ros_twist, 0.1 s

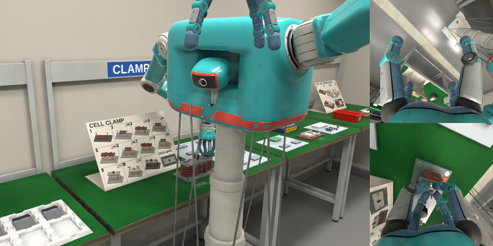R -259 -351 90, -1 0 -100, 45 89 0, 12, tips 0 -13 123, 13 0 124, 0 13 123, -13 0 123. L 427 336 616, 0 0 -100, 0 -100 0, 126, tips 0 73 123, 73 0 123, 0 -73 123, -73 0 123. Base. Camera 778 636 614, -65 -72 -25, -75 67 2

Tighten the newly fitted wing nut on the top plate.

right_twist: {linear: {x: 0.000, y: 0.000, z: -0.004}, angular: {x: 0.00, y: 0.00, z: -0.42}}
right_gripper: {position: 0.000}
right_thumb: {thumb_x: 0.000, thumb_y: 0.000, thumb_z: 0.000}
right_index: {index_x: 0.000, index_y: 0.000, index_z: 0.000}
right_middle: {middle_x: 0.000, middle_y: 0.000, middle_z: 0.000}
right_ring: {ring_x: 0.000, ring_y: 0.000, ring_z: 0.000}
left_twist: {linear: {x: 0.000, y: 0.000, z: 0.000}, angular: {x: 0.00, y: 0.00, z: 0.00}}
left_gripper: {position: 0.126}
left_thumb: {thumb_x: 0.000, thumb_y: 0.000, thumb_z: 0.000}
left_index: {index_x: 0.000, index_y: 0.000, index_z: 0.000}
left_middle: {middle_x: 0.000, middle_y: 0.000, middle_z: 0.000}
left_ring: {ring_x: 0.000, ring_y: 0.000, ring_z: 0.000}
cmd_vel: {linear: {x: 0.000, y: 0.000}, angular: {z: 0.00}}
